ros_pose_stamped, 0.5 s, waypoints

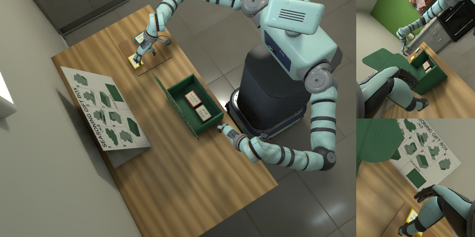R 641 -297 992, -1 1 -100, 100 3 -1, 67, tips 12 -1 105, 18 79 105, 3 79 106. L 534 205 1015, 5 -20 -98, -24 95 -21, 36, tips 13 -15 104, 18 -63 105, 3 -64 105. Base. Camera 786 450 2190, -9 -33 -94, -86 50 -9
right_pose: {position: {x: 0.6412, y: -0.2972, z: 0.9922}, orientation: {x: -0.695, y: -0.719, z: 0.000, w: 0.005}}
right_gripper: {position: 0.0671}
right_thumb: {thumb_x: 0.0124, thumb_y: -0.0008, thumb_z: 0.1045}
right_index: {index_x: 0.0179, index_y: 0.0791, index_z: 0.1054}
right_middle: {middle_x: 0.0032, middle_y: 0.0788, middle_z: 0.1057}
left_pose: {position: {x: 0.5339, y: 0.2054, z: 1.0149}, orientation: {x: -0.124, y: 0.987, z: -0.102, w: 0.015}}
left_gripper: {position: 0.0357}
left_thumb: {thumb_x: 0.0128, thumb_y: -0.0151, thumb_z: 0.1044}
left_index: {index_x: 0.0179, index_y: -0.0631, index_z: 0.1052}
left_middle: {middle_x: 0.0035, middle_y: -0.0636, middle_z: 0.1052}
base: {forward: 0.0000, left: 0.0000, turn_left: 0.000}

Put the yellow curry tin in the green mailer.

right_pose: {position: {x: 0.6836, y: -0.3699, z: 0.9490}, orientation: {x: -0.698, y: -0.716, z: 0.000, w: -0.001}}
right_gripper: {position: 0.0676}
right_thumb: {thumb_x: 0.0127, thumb_y: -0.0011, thumb_z: 0.1045}
right_index: {index_x: 0.0179, index_y: 0.0794, index_z: 0.1054}
right_middle: {middle_x: 0.0032, middle_y: 0.0790, middle_z: 0.1057}
left_gripper: {position: 0.0358}
left_thumb: {thumb_x: 0.0130, thumb_y: -0.0151, thumb_z: 0.1036}
left_index: {index_x: 0.0179, index_y: -0.0629, index_z: 0.1052}
left_middle: {middle_x: 0.0034, middle_y: -0.0635, middle_z: 0.1052}
base: {forward: 0.0000, left: -0.0002, turn_left: 0.000}
